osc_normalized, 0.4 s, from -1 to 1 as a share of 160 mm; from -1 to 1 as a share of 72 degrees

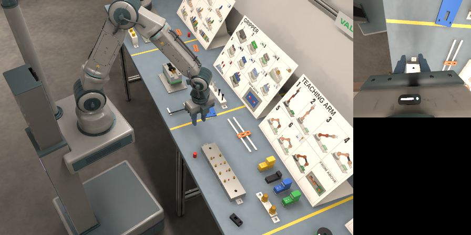R 395 -276 111, 1 0 -100, 100 -7 1, 34. Base. Camera -222 -993 1160, 39 55 -74, 82 -58 0

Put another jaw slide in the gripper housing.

[-0.199, -0.636, -0.015, 0.002, 0.004, 0.040, 0.39, 0.000, 0.000, 0.000]
